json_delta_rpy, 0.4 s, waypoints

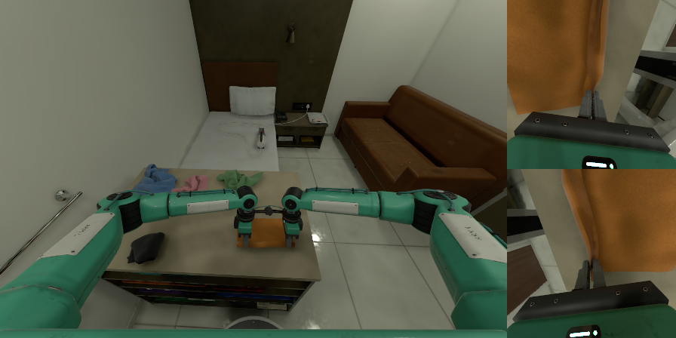R 449 -141 831, -34 2 -94, 94 -4 -34, 7. L 452 31 833, -34 2 -94, -94 4 35, 3. Base. Head 0 42. Camera 139 -1 1520, 74 0 -67, 0 -100 0

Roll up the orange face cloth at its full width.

{"right": {"position": {"x": 17.6, "y": -0.9, "z": 1.8}, "rotation": {"roll": 0.5, "pitch": 13.1, "yaw": 0.1}, "grip": 0.05}, "left": {"position": {"x": 18.2, "y": -0.9, "z": 0.8}, "rotation": {"roll": 0.8, "pitch": 12.8, "yaw": 0.1}, "grip": 0.05}, "head": {"pan": 0.1, "tilt": 0.0}}
